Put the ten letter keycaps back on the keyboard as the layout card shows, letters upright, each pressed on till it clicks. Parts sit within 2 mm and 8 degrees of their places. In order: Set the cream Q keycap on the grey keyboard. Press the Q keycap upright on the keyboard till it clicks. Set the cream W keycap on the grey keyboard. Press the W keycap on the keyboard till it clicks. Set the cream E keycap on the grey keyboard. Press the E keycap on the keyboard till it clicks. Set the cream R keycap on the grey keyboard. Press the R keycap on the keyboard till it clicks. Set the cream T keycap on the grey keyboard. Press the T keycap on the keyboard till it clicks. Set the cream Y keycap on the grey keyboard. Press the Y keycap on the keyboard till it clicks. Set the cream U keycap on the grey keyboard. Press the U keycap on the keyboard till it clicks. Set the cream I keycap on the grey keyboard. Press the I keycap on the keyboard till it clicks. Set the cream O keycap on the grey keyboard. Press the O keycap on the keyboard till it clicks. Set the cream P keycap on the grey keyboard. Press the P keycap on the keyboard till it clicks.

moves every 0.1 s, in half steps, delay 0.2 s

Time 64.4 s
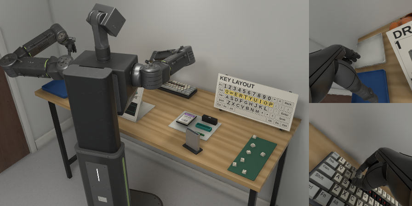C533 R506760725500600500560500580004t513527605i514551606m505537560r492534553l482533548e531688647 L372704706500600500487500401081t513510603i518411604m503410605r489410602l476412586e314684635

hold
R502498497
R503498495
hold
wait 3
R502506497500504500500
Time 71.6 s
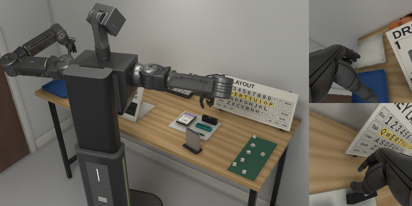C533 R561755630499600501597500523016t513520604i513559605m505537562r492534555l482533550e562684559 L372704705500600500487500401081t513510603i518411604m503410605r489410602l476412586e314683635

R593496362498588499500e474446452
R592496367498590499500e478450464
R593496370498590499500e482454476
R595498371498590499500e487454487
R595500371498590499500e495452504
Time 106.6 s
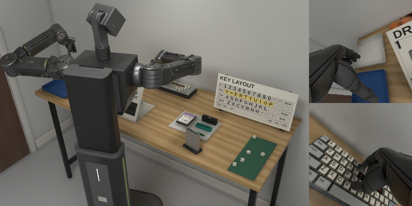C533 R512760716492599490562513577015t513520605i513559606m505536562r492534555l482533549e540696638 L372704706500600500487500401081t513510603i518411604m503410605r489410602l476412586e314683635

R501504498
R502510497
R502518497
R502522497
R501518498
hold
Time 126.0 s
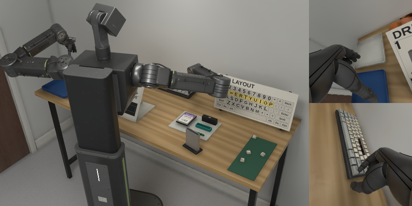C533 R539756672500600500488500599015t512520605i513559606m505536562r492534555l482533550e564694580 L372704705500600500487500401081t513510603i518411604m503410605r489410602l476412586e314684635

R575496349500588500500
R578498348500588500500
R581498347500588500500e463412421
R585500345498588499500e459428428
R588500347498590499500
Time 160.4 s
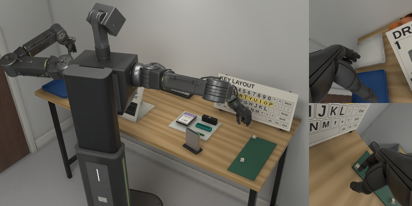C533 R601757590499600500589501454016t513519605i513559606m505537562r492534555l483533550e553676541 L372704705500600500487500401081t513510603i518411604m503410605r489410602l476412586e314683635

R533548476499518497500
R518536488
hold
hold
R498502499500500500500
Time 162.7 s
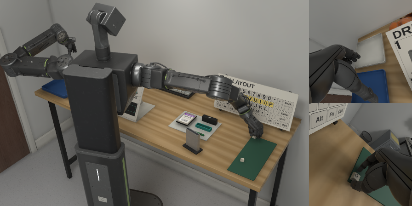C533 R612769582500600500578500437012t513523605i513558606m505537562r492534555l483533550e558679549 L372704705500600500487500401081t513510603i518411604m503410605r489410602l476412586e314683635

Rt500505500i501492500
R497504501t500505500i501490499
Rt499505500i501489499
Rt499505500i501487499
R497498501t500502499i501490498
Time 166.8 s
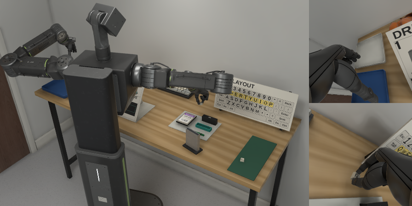C533 R551756647500600500588500547004t513528605i513551607m505537560r492534553l482533548e564685570 L372704706500600500487500401081t513510603i518411604m503410605r489410602l476412586e314684635

R430494665502464501500
R435496665502464501500e469518645
R442496665503466499500e461510640
R448500660503468499500e453510630
R457502653503470499500e449508617
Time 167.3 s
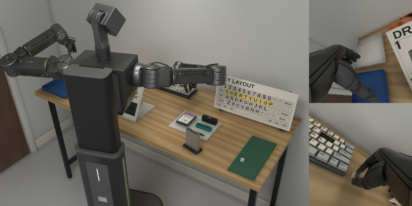C533 R538756678500600499574501567004t513528605i513551607m505537560r492534553l482533548e563691599 L372704706500600500487500401081t513510603i518411604m503410605r489410602l476412586e314684635

R465510630503474499500e451510597
R475516603503478499500
R486520569
R493520541503490499500
R498516521
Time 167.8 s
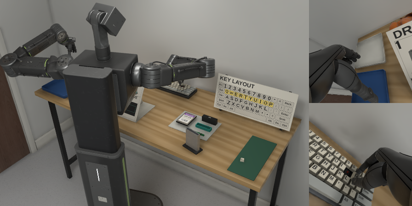C533 R530757705500600499561501580004t513528605i513551607m505537560r492534553l482533548e554692621 L372704706500600500487500401081t513510603i518411604m503410605r489410602l476412586e314684635

R500510507502498501500
R502504501
hold
hold
hold
hold
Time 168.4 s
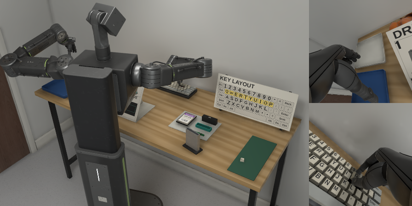C533 R529760709500600500558500581004t513528605i513551607m505537560r492534553l482533548e551694625 L372704706500600500487500401081t513510603i518411604m503410605r489410602l476412586e314684635

hold
R502498497
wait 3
R502508497500506500500
R503514495500510500500
R503516495
hold
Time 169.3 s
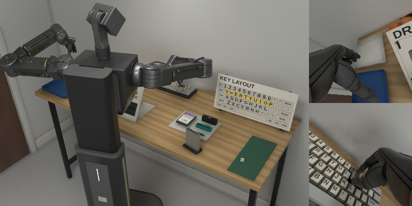C533 R530760708500600500559500580004t513528605i513551607m505537560r492534553l482533548e551694625 L372704706500600500487500401081t513510603i518411604m503410605r489410602l476412586e314684635

hold
hold
Rt500504499i500496499
Rt500501500i500499500
Rt500499500i500501500
Rt500499500i500502500
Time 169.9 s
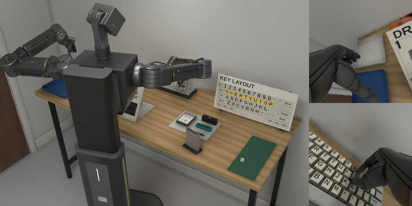C533 R530762708500600500562500579004t513527605i513551607m505537560r492534553l482533548e550695625 L372704706500600500487500401081t513510603i518411604m503410605r489410602l476412586e314684635

R502502497t500498500i500503500
Rt500498500
Rt500495499i499507499
Rt500491499i499511499m500500501r500500501l500500501
Rt500491499i499511499m500500502
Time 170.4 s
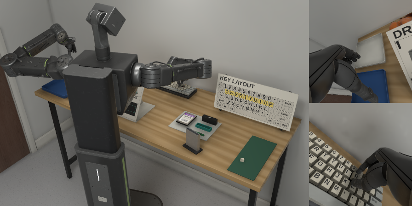C533 R530762708500600500562500579007t513525605i514552606m505537560r492534553l482533548e550695625 L372704706500600500487500401081t513510603i518411604m503410605r489410602l476412586e314684635

Rt500493499i499508499r500500502l500500502
Rt500498499l500500501
Rt500503500i500501500m500500501
R499498497t500505500i500498500m500500499r500500499
R497492493498500503500l500500499
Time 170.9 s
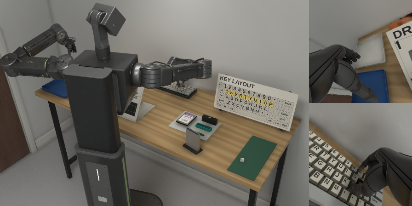C533 R530762708500600500562500579022t512516604i512564604m505537562r492533555l482533550e550695625 L372704706500600500487500401081t513510603i518411604m503410605r489410602l476412586e314684635

R495486489493500507500
R489484481485500512500
R483486475480500516500t500500501i500499501m500500502r500500501l500500501
R487490477484500513500t500499500i500500501m500500501
R491492485t500501500i500499500r500501500l501500500
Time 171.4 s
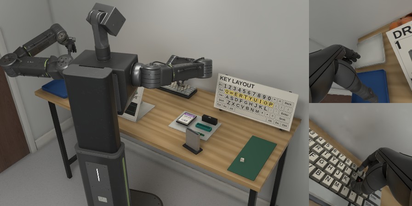C533 R529761706496600495562506578016t513520604i512562605m505537561r492533554l482533549e551695625 L372704706500600500487500401081t513510603i518411604m503410605r489410602l476412586e314684635

Rt500501500r499500500l501500500
Rt500502500i500498500
Rt500499500m500500501r500500501
Rt500501500m499500500r500501500
R501500498t500499500i500498500m500500501r500501500
R500506500t500499500
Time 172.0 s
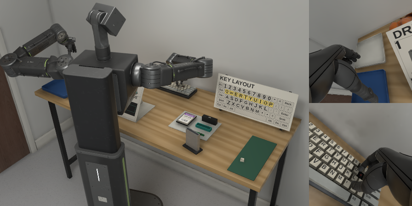C533 R527759704491599490561514578015t513521604i512560605m505536562r492534555l482533550e551694624 L372704706500600500487500401081t513510603i518411604m503410605r489410602l476412586e314684635

R500512500i500499500
R500520500
R499522497r500499500
R499518497
R499516494497500501500
hold
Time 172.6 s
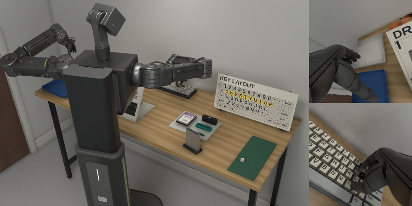C533 R527761704491599490561513578015t512520604i513558605m505536563r492534555l482533550e551695625 L372704705500600500487500401081t513510603i518411604m503410605r489410602l476412586e314684635

hold
hold
hold
R499502494504500498500
R499490490510500492500i501501501
R505478477515502488500i501502501e517488478
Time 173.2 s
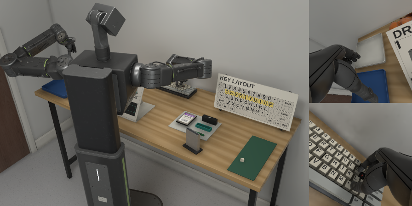C533 R527761704492599490562513578015t512520604i512558605m505536563r492533555l482533550e551695625 L372704705500600500487500401081t513510603i518411604m503410605r489410602l476412586e314683635

R515470459517506485500e527484463
R531468432512510489500i499500500e537478443
R545474405507514493500i499499500
R559482381504518498500
R568488363500522500500
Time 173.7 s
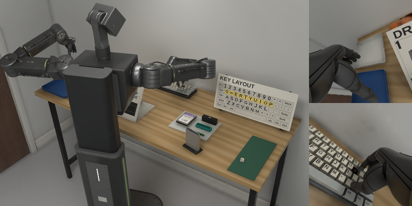C533 R530758698499600499564501576016t512520604i513560606m505536563r492533555l482533550e554693620 L372704706500600500487500401081t513510603i518411604m503410605r489410602l476412586e314684635

R572492351500524500500
R573496345497526501500
R569500340497526501500
R569502337497526501500
R567502333498526499500
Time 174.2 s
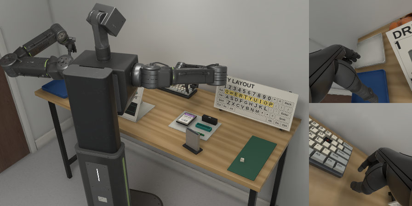C533 R543756673500600501575500566015t512520604i512559606m505536563r492533555l482533550e563690597 L372704705500600500487500401081t513510603i518411604m503410605r489410602l476412586e314684635

R566500330500526500500
R565498332500528500500
R564496334499530502500
R562496337497538501500e453452357
R559498338497548501500e444456370
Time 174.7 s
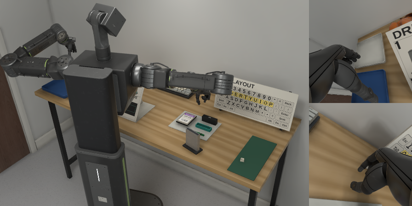C533 R555756641500600501585500553015t512520604i512559606m505536563r492533555l482533550e563684566 L372704705500600500487500401081t513510603i518411604m503410605r489410602l476412586e314684635

R555502340498562499500e443468391
R550504344498574499500
R548502354498582499500
R546500365500588500500e462472449
R542498377499590502500e476464475
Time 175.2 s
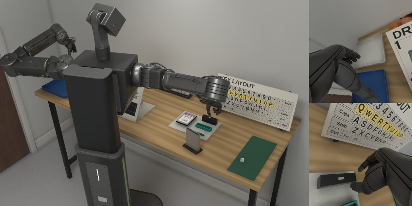C533 R567756608500600500599500514015t512520604i512559606m505536563r492533555l482533550e552675539 L372704705500600500487500401081t513510603i518411604m503410605r489410602l476412586e314683635

R539498387497592501500e490454493
R534498393497592501500e497452508
R531498398498592499500e502450518
R530498403498590499500e505448525
R529498404498590499500e508446532
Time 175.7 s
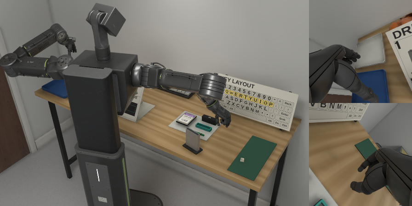C533 R574756588499600501592501461015t512520604i512559606m505536563r492533555l482533550e548669536 L372704705500600500487500401081t513510603i518411604m503410605r489410602l476412586e314684635

R529498404498590499500e509448534
R528498406497592501500e509450537
R529498404498592499500e506458530
R529500404498590499500e507468529
R529500404498590499500e506480523
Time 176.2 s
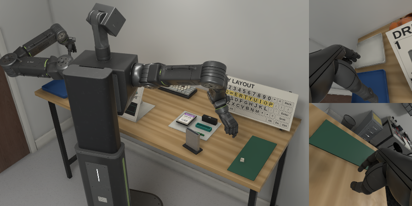C533 R579756570499600501554501416015t512520604i512559606m505536563r492533555l482533550e549658540 L372704705500600500487500401081t513510603i518411604m503410605r489410602l476412586e314684635

R531502405498590499500
R528506410500586500500
R524512416500580500500e512514510
R521526428500568500500e520522518
R518538440498554499500e525530524
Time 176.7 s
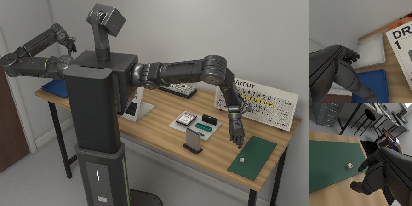C533 R585757552500600500498500400015t512520604i512559606m505536563r492533555l482533550e550655544 L372704705500600500487500401081t513510603i518411604m503410605r489410602l476412586e314684635

R513546458498538499500
R508546474498524499500
R503534485
hold
hold
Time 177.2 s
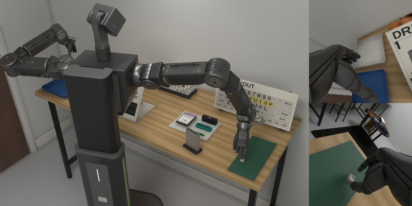C533 R588764542500600500467500406015t512520604i512559606m505536563r492533555l482533550e554660548 L372704705500600500487500401081t513510603i518411604m503410605r489410602l476412586e314684635

R498502499
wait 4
R497500501
hold
hold
hold
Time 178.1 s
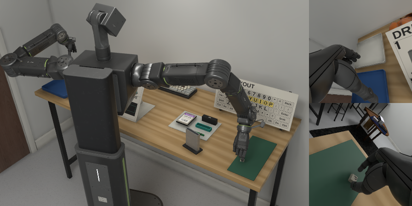C533 R588766542500600500466500406015t512520604i512559606m505536563r492533555l482533550e555662548 L372704705500600500487500401081t513510603i518411604m503410605r489410602l476412586e314684635

R497506501
R497514501502502501500
R498518499
R498518499
R499512497500502500500
hold
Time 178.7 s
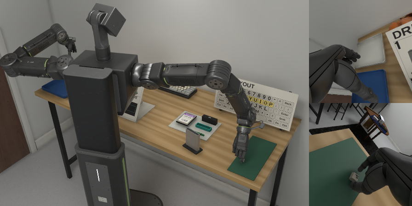C533 R588768542500600500465500406015t512520604i512559606m505536563r492533555l482533550e555663549 L372704705500600500487500401081t513510603i518411604m503410605r489410602l476412586e314684635

R498502499
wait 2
Rt500504500i500494500
R498500499
Rt500504500i501493499
R499500502t500504500i501491499
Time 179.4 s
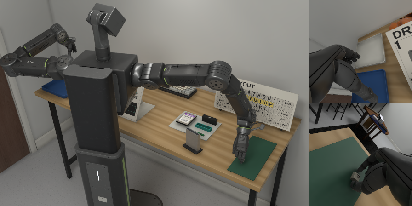C533 R588769542500600500465500406013t513522604i512558606m505536563r492533555l482533550e556664549 L372704705500600500487500401081t513510603i518411604m503410605r489410602l476412586e314684635

Rt500504500
Rt500504500i500495500
Rt500501500i500498500
Rt500501499i500497499m500500498r500501499
R500494500l500500499
R501488498m500500498r500500498
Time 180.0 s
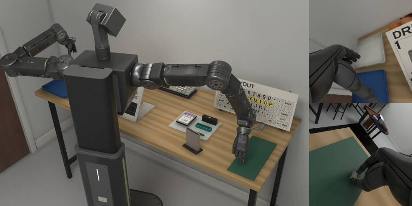C533 R588769542500600500465500406005t513526605i513551606m505536563r492533555l482533550e556664549 L372704705500600500487500401081t513510603i518411604m503410605r489410602l476412586e314684635

R501476498l500500499
R499468497t500503500m500500499r500500499
R498472499
R498482499
hold
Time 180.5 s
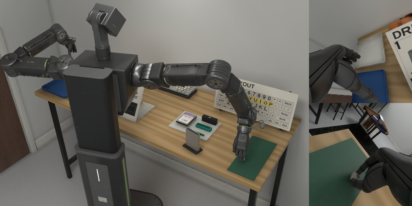C533 R588765542500600500465500406005t512525604i513550606m506537560r492534553l482533549e555661548 L372704705500600500487500401081t513510603i518411604m503410605r489410602l476412586e314684635

hold
hold
R495480511500490500500
R488462526500480500500
R478452548500462500500t500502499i500499499
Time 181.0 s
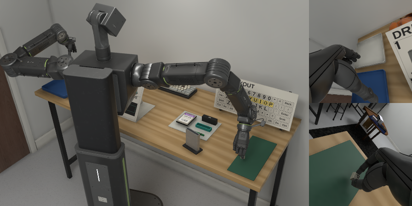C533 R588764542500600500465500406005t512525605i513550606m506537560r492534553l482533549e554661548 L372704705500600500487500401081t513510603i518411604m503410605r489410602l476412586e314684635

R471456567500448500500
R465468587500432500500
R460480598500422500500
R460488605500416500500
R459494610500412500500e504500508
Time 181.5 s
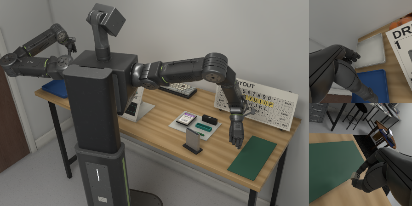C533 R583757553500600500494500400005t513526604i513550605m506537560r492534553l482533549e551654547 L372704705500600500487500401081t513510603i518411604m503410605r489410602l476412586e314684635

R457496613503412499500t501501500
R456496615503410499500
R456496615503412499500
R456496615502410501500
R454500613502412501500
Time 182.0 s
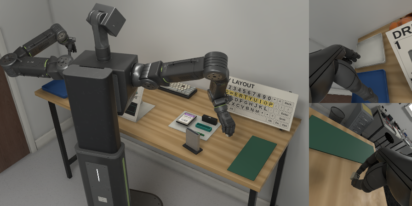C533 R576755574500600499550499413006t513525604i513550605m506537560r492534553l482533549e552653549 L372704705500600500487500401081t513510603i518411604m503410605r489410602l476412586e314684635

R454502613502410501500t500502500i500499500
R454502613502410501500
R454502613502410501500
R455500612501410498500i500498500
R456502610503412499500
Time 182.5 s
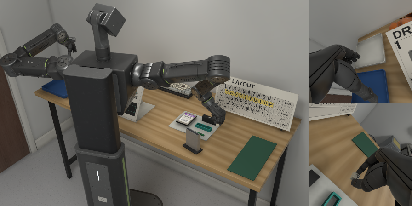C533 R567755596500600499590500456005t513526605i513551605m506537560r492534553l482533549e556659553 L372704705500600500487500401081t513510603i518411604m503410605r489410602l476412586e314684635

R459502610503410499500t499502499
R459502610502410501500i500497499
R460502612502410501500
R461500613500410500500t500502500
R465500616500410500500
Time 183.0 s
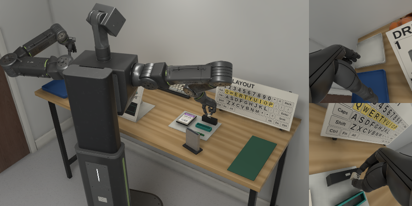C533 R559756618500600499599500514005t512526604i513550605m506537560r492534553l482533549e560667558 L372704706500600500487500401081t513510603i518411604m503410605r489410602l476412586e314684635

R465500616503410499500i500498500
R465500616502410501500
R464500617502410501500
R464500617502410501500
R466500617503410499500
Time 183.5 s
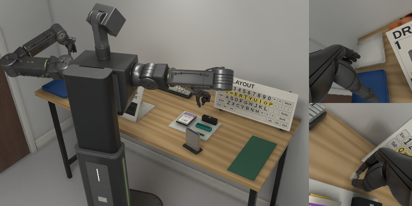C533 R552756640500600499574501567005t512526605i513550606m506537560r492534553l482533549e562676562 L372704706500600500487500401081t513510603i518411604m503410605r489410602l476412586e314684635

R465500616504410501500
R465500616503410502500
R466498614502410501500
R466498617502410501500
R466498617503410502500e490564599
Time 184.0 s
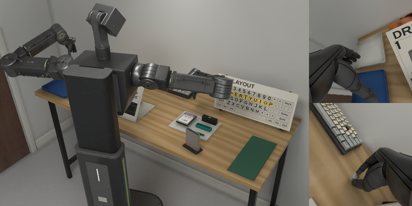C533 R545756664500600498519502598005t512526605i513550606m506537560r492534553l482533549e563694572 L372704705500600500487500401081t513510603i518411604m503410605r489410602l476412586e314684635

R468498618503410502500e484558612
R468498618503410502500e475554625
R468498618503410502500
R467500612503414502500
R468502603503418502500
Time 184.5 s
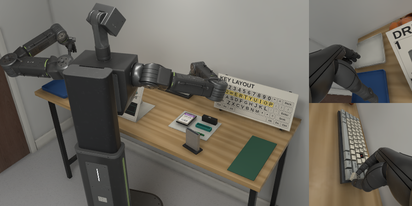C533 R539756684500600498466502594005t512526605i513550606m506537560r492534553l482533549e561704588 L372704706500600500487500401081t513510603i518411604m503410605r489410602l476412586e314684635

R470506586503430499500
R474512569503444499500
R481518547503462499500
R489520528503476499500
R494516513
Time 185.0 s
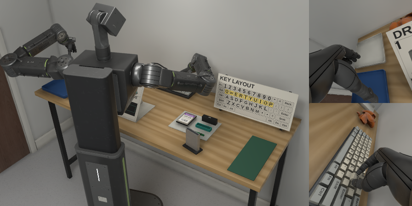C533 R534758702500600499426500568005t512526605i513550606m506537560r492534553l482533549e552710613 L372704706500600500487500401081t513510603i518411604m503410605r489410602l476412586e314684635

hold
hold
hold
hold
hold
hold
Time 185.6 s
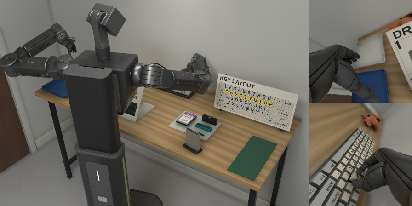C533 R533761705500600500421500562005t512526605i513550606m506537560r492534553l482533549e548711619 L372704706500600500487500401081t513510603i518411604m503410605r489410602l476412586e314684635

R501498498
R502498497
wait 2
R501504498500504500500
R501508498500506500500
hold
R501504498
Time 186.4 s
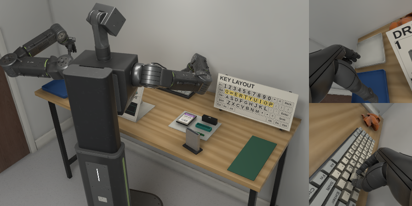C533 R533761705500600500422500562005t512526605i513550606m506537560r492534553l482533549e548711619 L372704706500600500487500401081t513510603i518411604m503410605r489410602l476412586e314684635

hold
hold
hold
R498500499
R498502499
R498502499500502500500
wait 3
